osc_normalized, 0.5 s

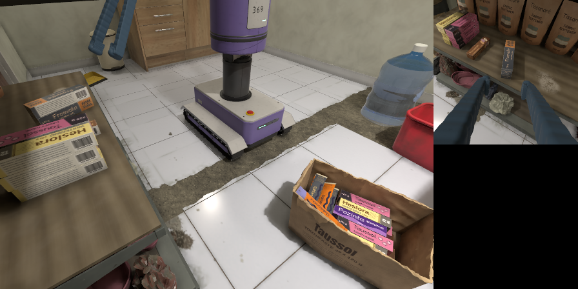R 57 -653 618, 25 -59 -76, -92 -40 0, 85. Camera 936 -778 825, -64 43 -63, 57 82 -1

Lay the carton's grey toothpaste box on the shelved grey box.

[-0.005, 0.010, 0.002, 0.000, 0.000, 0.000, 0.10]
